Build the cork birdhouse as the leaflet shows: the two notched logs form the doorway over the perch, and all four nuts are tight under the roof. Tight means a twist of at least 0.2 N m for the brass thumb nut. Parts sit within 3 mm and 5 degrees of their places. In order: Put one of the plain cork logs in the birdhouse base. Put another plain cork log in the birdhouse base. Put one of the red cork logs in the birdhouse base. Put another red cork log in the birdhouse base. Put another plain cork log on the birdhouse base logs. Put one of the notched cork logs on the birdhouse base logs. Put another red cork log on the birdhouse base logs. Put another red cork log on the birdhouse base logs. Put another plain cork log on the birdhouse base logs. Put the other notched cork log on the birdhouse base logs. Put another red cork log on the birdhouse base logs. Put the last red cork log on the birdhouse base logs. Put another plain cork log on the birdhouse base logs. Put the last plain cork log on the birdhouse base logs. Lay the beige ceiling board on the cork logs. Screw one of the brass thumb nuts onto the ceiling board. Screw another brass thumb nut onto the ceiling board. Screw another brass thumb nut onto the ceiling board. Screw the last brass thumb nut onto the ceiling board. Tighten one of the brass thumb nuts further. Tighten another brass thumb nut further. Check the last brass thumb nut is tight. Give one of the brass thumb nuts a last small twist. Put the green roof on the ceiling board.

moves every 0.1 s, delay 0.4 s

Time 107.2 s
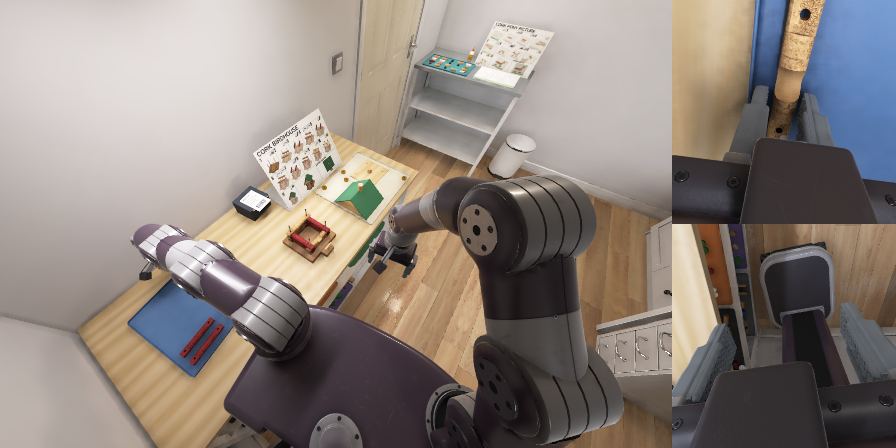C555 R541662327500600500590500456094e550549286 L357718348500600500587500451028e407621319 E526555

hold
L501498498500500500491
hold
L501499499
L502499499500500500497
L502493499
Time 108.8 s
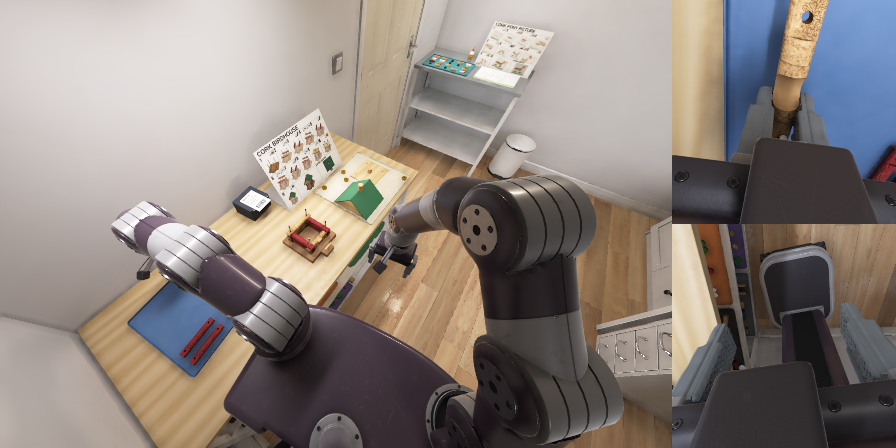C555 R541662327500600500590500456094e550549286 L368701342499600500587501451021e411591317 E526555

L530463482
L523472486
L512487493
hold
hold
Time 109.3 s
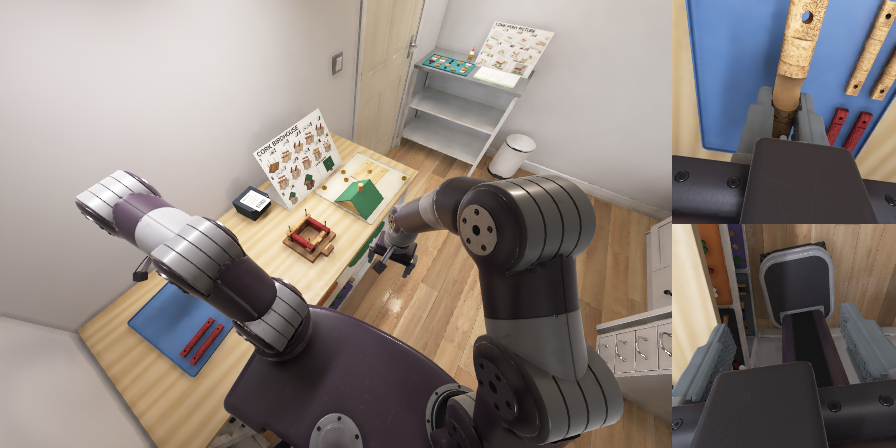C555 R541662327500600500590500456094e550549286 L383682333499600500587501451021e423567310 E526555

hold
L501498499
hold
B502498505
B505494514
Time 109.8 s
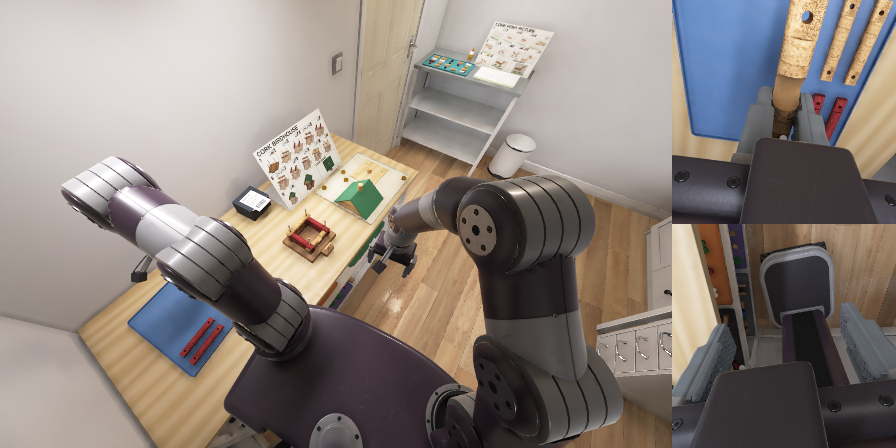C555 R541662327500600500590500456094e550549286 L387677331500600500587500451021e425564309 E526555

B509490523
B513487532
B516484541
B519481549
B523477557
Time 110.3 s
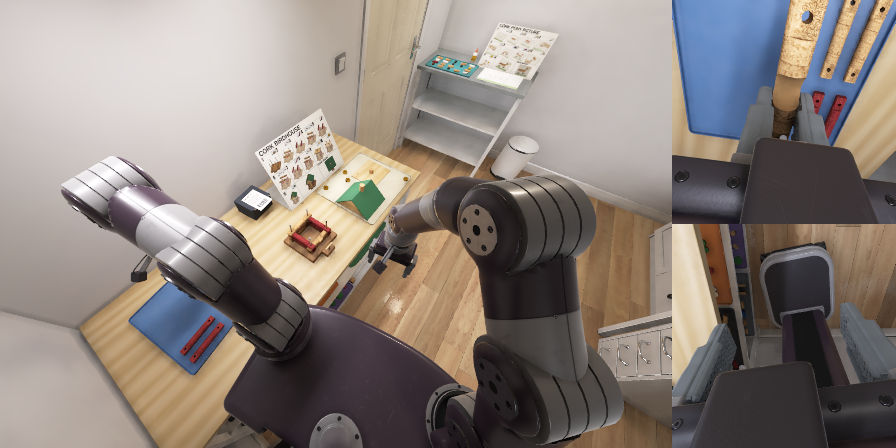C555 R541662327500600500590500456094e551549287 L388676331500600500587500451021e426564308 E526555

B525475563
B527474568
B529472572
B531470576
B531470577
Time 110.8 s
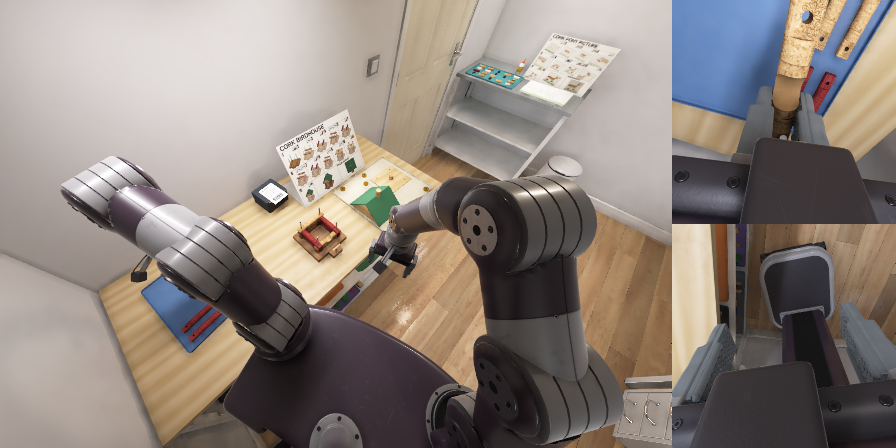C555 R541662327500600500590500456094e551549288 L387676331500600500587500451021e426564307 E526555

B532469580
B532470579
B531471577
B530471574
B528473569
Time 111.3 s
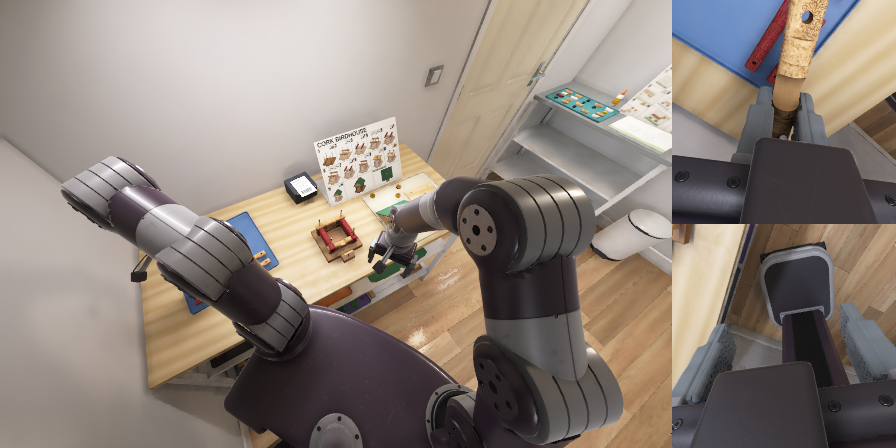C555 R541662327500600500590500456094e551549288 L387676331500600500587500451021e425564307 E526555

B526475564
B523477559
B521479553
B517482544
B514486535
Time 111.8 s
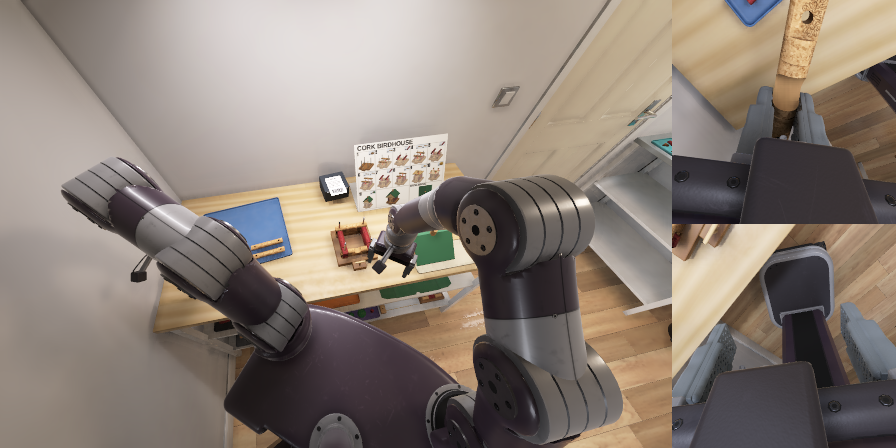C555 R541662327500600500590500456094e550549287 L387676331500600500587500451021e424564307 E526555

B510490526
B507493518
B503496509
L500499498 B502500509
B504502522
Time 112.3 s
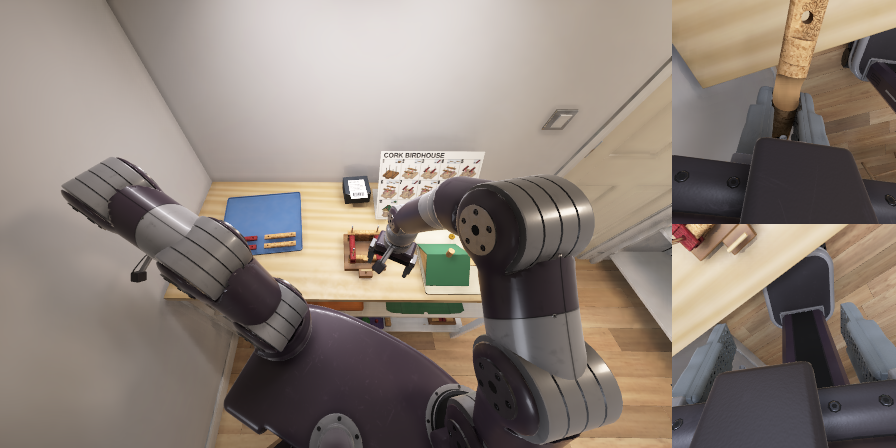C555 R541662327500600500590500456094e549549286 L387676331500600500587500451021e424564308 E526555

B508502540
B511503552
B512504557
B511504554
B509503545
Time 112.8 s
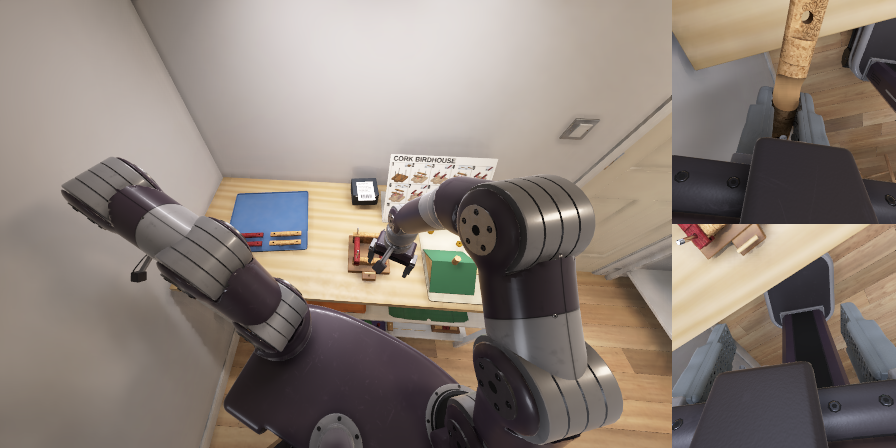C555 R541662327500600500590500456094e549549288 L387676331500600500587500451021e423564308 E526555

B506502530
hold
hold
hold
hold
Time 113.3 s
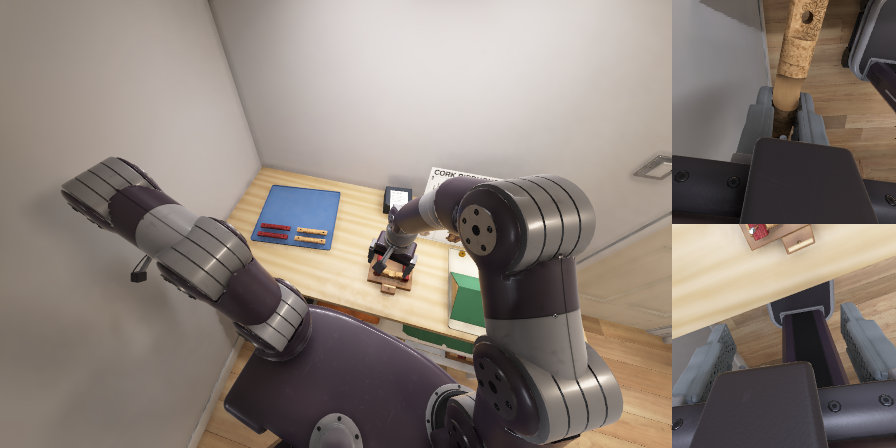C555 R541662327500600500590500456094e549549286 L387676330500600500587500451021e424564308 E526555

hold
L501501503501501501500
L503506521503505505500
L505511540506510509500
L508513548508512511500
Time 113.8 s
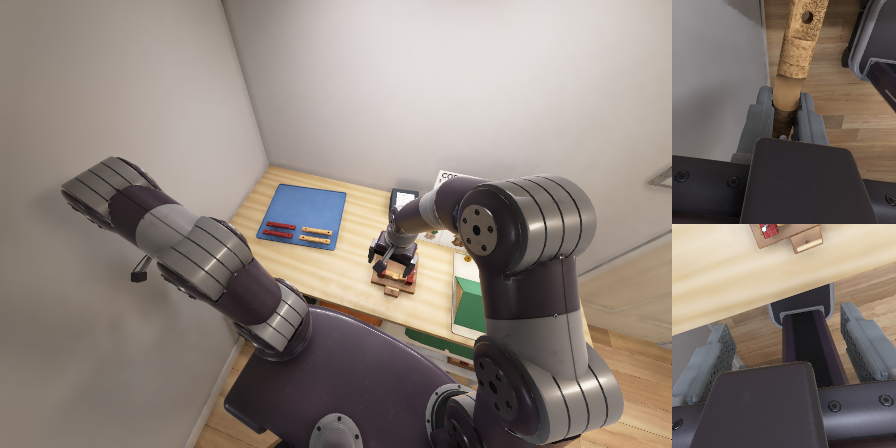C555 R541662327500600500590500456094e549549286 L387676331500600500587500451021e424564309 E526555

L511513548509512511500
L514511548510512511500
L518510547510512510500
L522508546511512510500
L525507544511512510500
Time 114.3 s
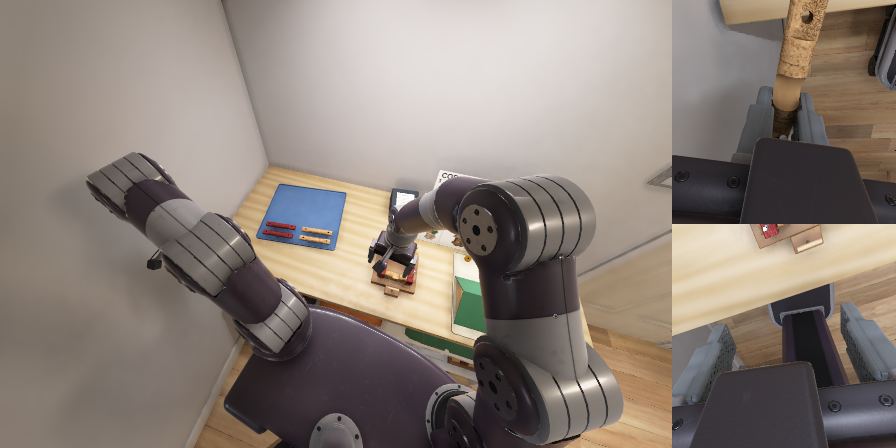C555 R541662327500600500590500456094e550549286 L389682348488599510578516439021e429569318 E526555

L529505545512512509500
L535504546512513508500
L537502542511513507500
L537500538511514507500
L537499531510515506500
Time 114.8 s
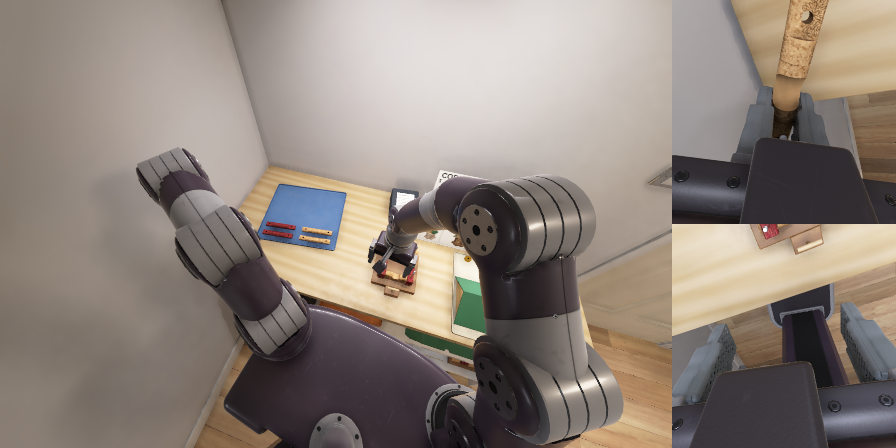C555 R541662327500600500590500456094e550549286 L400687373474591532557541429021e437575329 E526555

L536498526508517505500
L535499521507518504500
L535500517507517503500
L537499516506518503500
R503499501501501500460 L538499514506518502500
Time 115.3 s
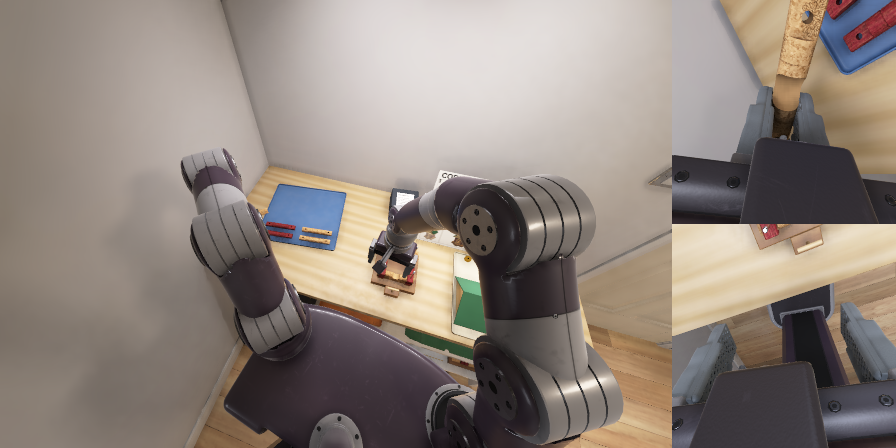C555 R541662327500600500590500456094e549549285 L419689394475580555532560427021e447580336 E526555

R514500513506505501460 L539499511506518501500
R525501526512509502460 L541498509506518501500
R533506530514510502481 L543498507506518500500
R537510528515510501500 L545498505506518500500
R538510524516511500500 L546498502505518499500
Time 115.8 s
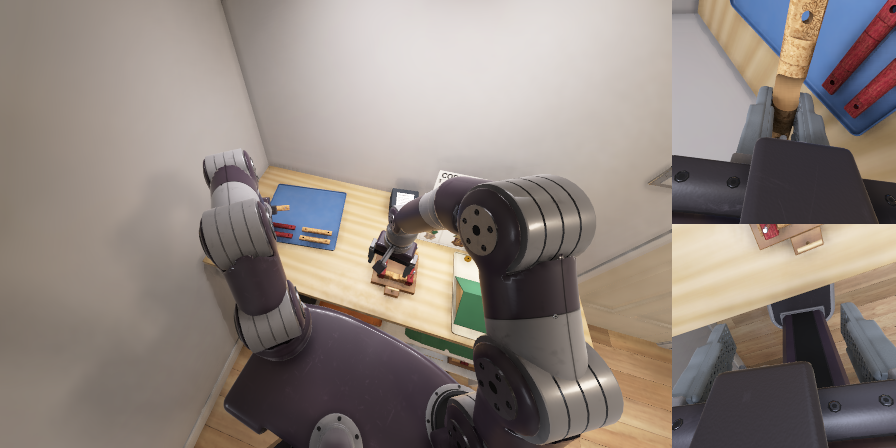C555 R542662328500600502589501454067e551549286 L439689404491572569503569428021e453583339 E526555

R538508520515511499500 L545497500505518498500
R536507515514510499500 L540496497505516498500
R533506511512508499500 L534497495504514498500
R534506510512507498500 L534498494504514497500
R540508510514506498500 L539498492504516496500
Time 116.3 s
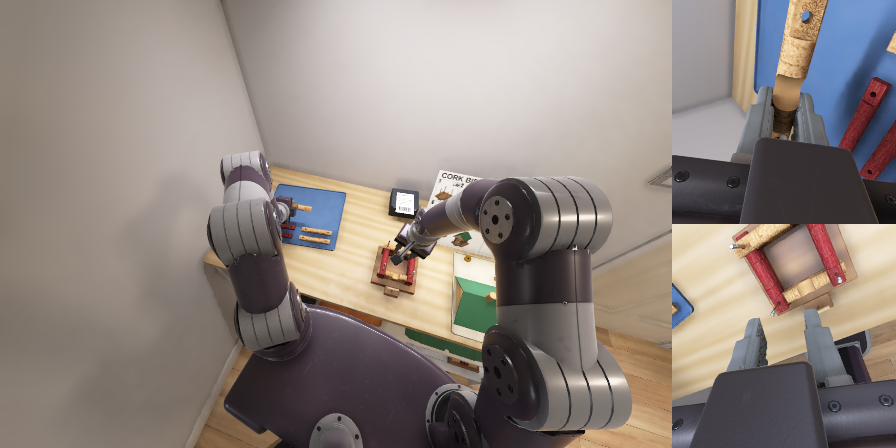C555 R560667344500596528578517440036e560553290 L462689408515565575480576438021e459586341 E526555

R540510509516503499500 L544497489504518496500
R524510506515497502500 L547495486504518496500
R507507503513492505500 L545493483504518495500
R495506499512490509500 L544493480503518494500
R487505496511490511500 L543494476502518494500
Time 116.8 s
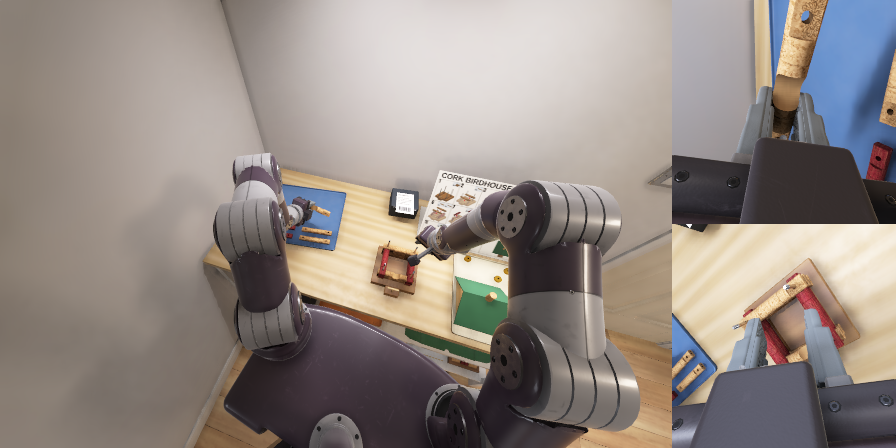C555 R577671350507588547570529435036e568558292 L480688406536559573469581450021e463588343 E526555

R484505494509490513500 L542495473502518493500
R482504491508490514500 L541495472502518493500
R481502487507490515500 L539494470502518493500
R481499484506491516500 L537493466501518492500
R480498482505491517500 L535492463501518492500
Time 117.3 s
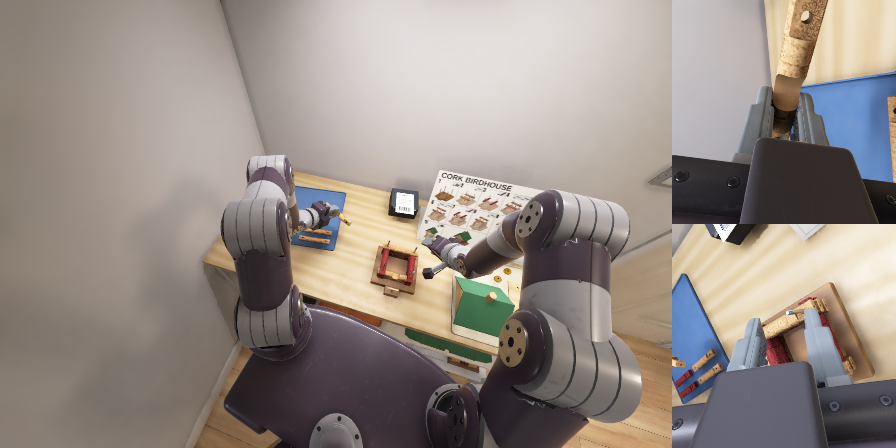C555 R580676352487573567572553456036e582568295 L507685395565549558463587468021e470590344 E526555

R479497481504491517500 L533492462500518492500
R479496479503492517500 L529491462499518492500
R480495478502492517500 L525490461499518492500
R480493477501492517500 L523490459499518492500
R482491476501492517500 L521491459498517492500
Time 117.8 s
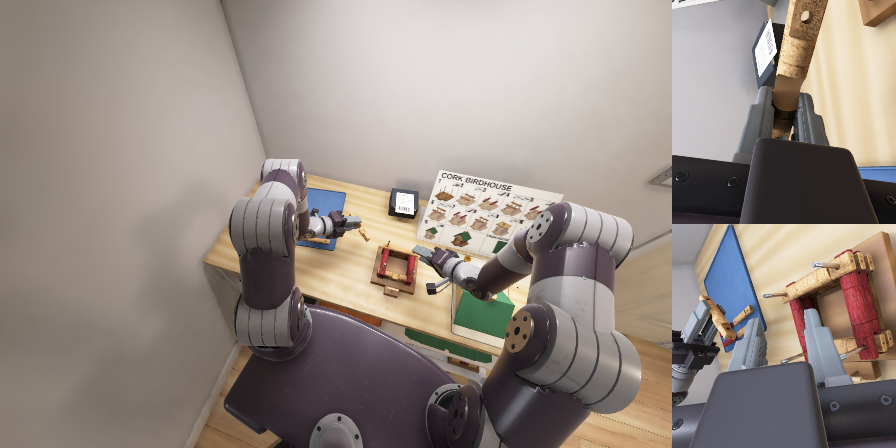C555 R569676345456557569559576474036e591575296 L527682378586538534466592482021e477593344 E526555

R483491475501492517500 L519490458497517491500
R484491474500492517500 L516489457496517491500
R486489474500492518500 L512489457496517492500
R487488475500492518500 L509489457496517492500
R488488474499492517500 L506489457495517492500
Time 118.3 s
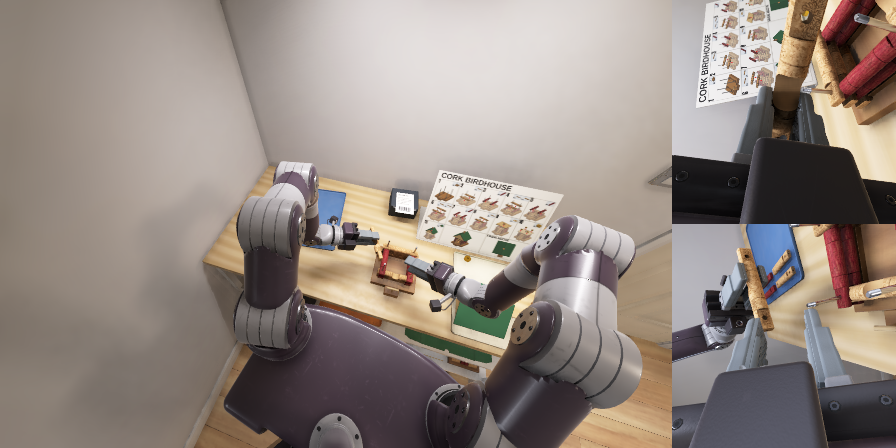C555 R559673333432538562535592483036e599583295 L541677357597525503475596488021e483595344 E526555

R491489477499493515500 L503491463495515493500e511507503
R495493487 L501494480
R498497496500498503500 L499498494
R499499498500499501500 L498499498500501499500
L499499499
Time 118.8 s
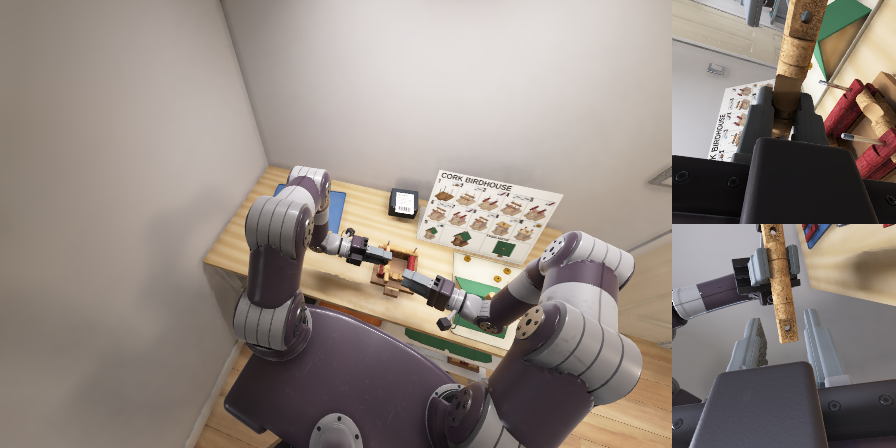C555 R552667319416514552507599484036e605592293 L546672334595510472486598486021e489598344 E526555

R498498496500499502500 L500497495499502499500
R496496486499496508500 L501491480497508496500
R495495480498495512500 L501488472496512495500
R497496487499497508500 L501493482497508497500
L500498494
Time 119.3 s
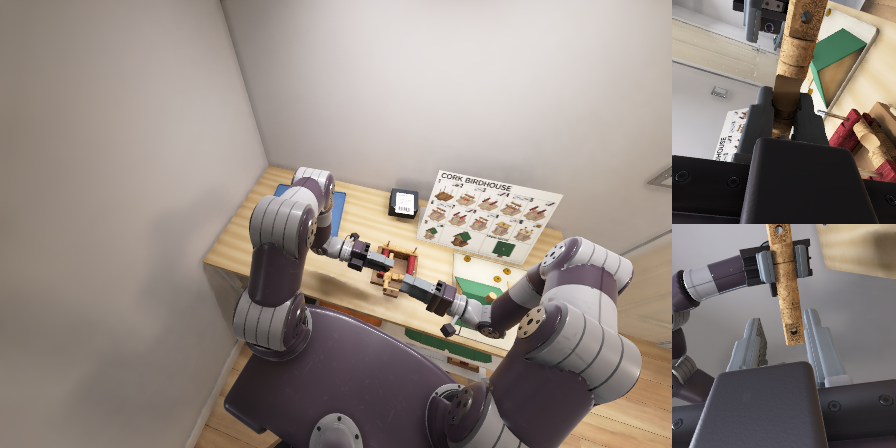C555 R551667317413510549502599484036e606593293 L547671331594507467488598486021e490599344 E526555

hold
L498499499
hold
hold
R499499498
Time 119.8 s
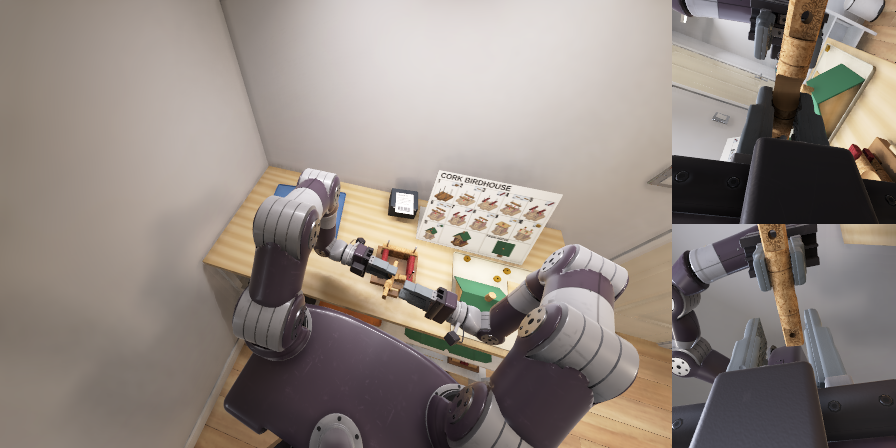C555 R549665312411500545491598482036e608597292 L547668323590501456491598482021e492599344 E526555

L499499499
hold
hold
R494502505
R487504510
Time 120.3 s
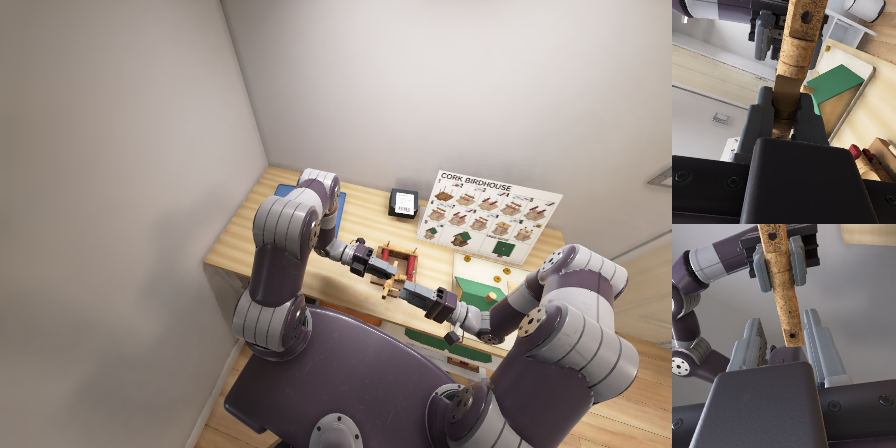C555 R549665311410500545491598482036e608597292 L547668323590500456491598482021e492599344 E526555

R483502510
R481500509
R483499508
R486499505
R492499502
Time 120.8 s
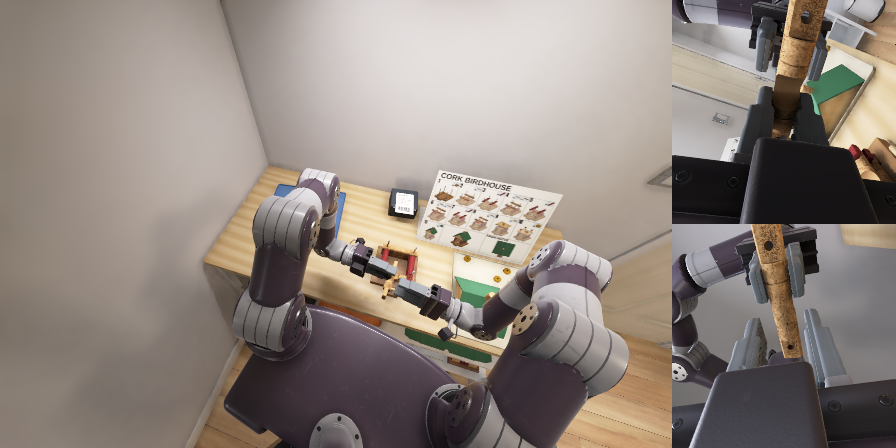C555 R545666315410500544491598482036e603599296 L547668323590500456491598482021e492599344 E526555

hold
hold
R500500499500500500483
hold
R499499499
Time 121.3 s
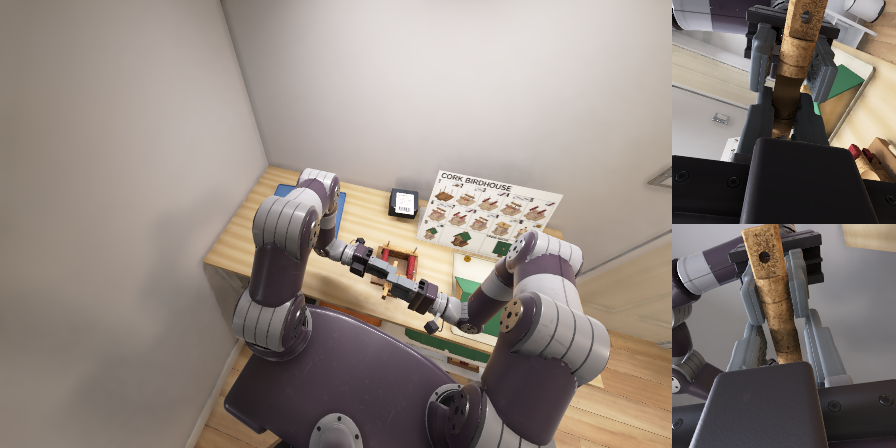C555 R539666318410500544491598482036e597599300 L547668323590500456491598482021e493599344 E526555

hold
L499499499500500500517
R500499499500500500497
hold
hold
hold
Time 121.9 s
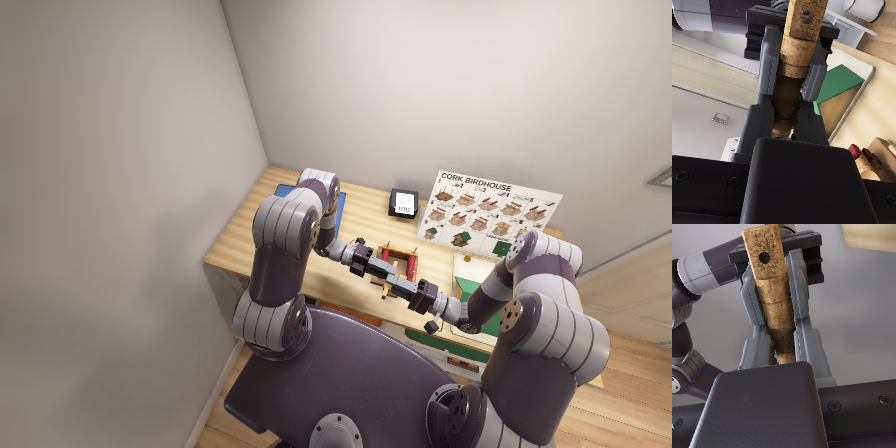C555 R539666318410500544491598482021e597599300 L547668323590500456491598482021e492599344 E526555

hold
L482500507
R500500501500500499500 L467501517501499500500
R502502512497504494500 L479506527504494502500
R507505522494508489500 L498511533507488505500
R512508525493509487500 L505514536508486507500
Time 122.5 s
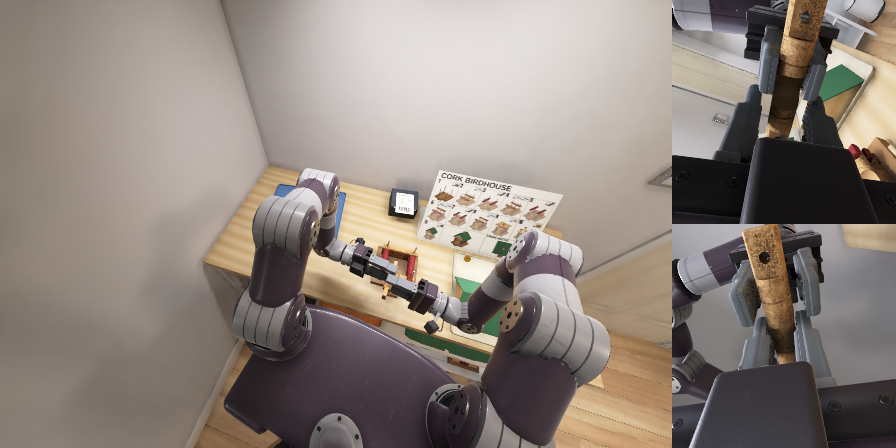C555 R539666318410500544491598482021e596599301 L543668324590500456491598482038e489599345 E526555

R515511525492510487500 L505515537509485508500
R516512524492511488500 L503514538509485508500
R516511524492512488500 L499512539508485509500
R517510523491512489500 L496512540507484509500
R519510522491513490500 L494513540507484509500
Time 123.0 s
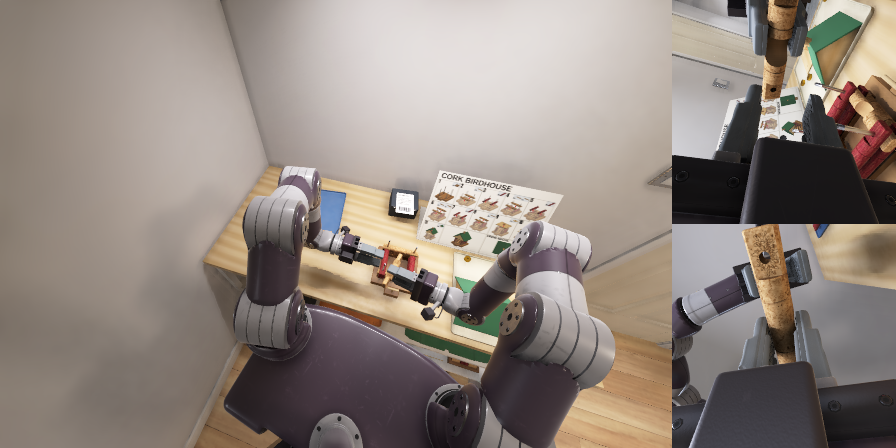C555 R544670329419521555506596472021e593590301 L540674342596513476485598491038e482599346 E526555

R520509521492513490500 L494512540506484509500
R520509520491514491500 L493511541506484509500
R521507518491515492500 L490509540505484509500
R521506514491515493500 L487508539504483509500
R522504512491515493500 L484507539504483509500
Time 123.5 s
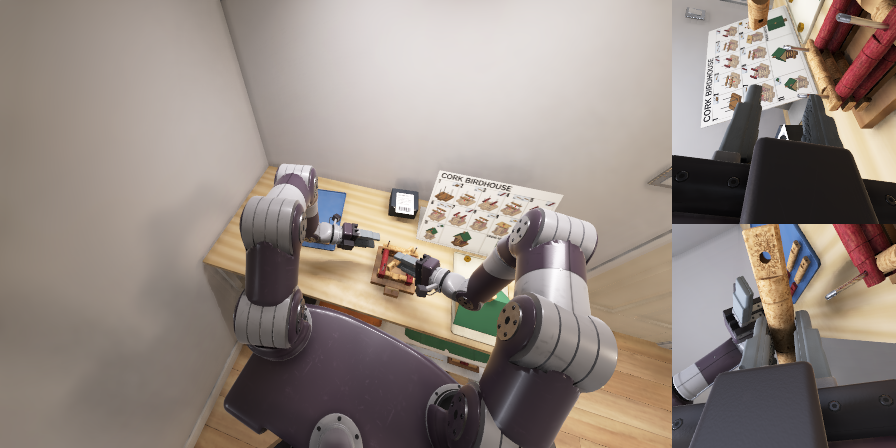C555 R554676343439545566516588454021e588582301 L538681365595529506471596498038e480597346 E526555

R523503511492515494500 L481507538504483509500
R522503509492516495500 L478506537503483509500
R520502508492516496500 L476506535502483509500
R519502507491516497500 L473506533501482509500
R518501506492516498500 L471505530500482509500
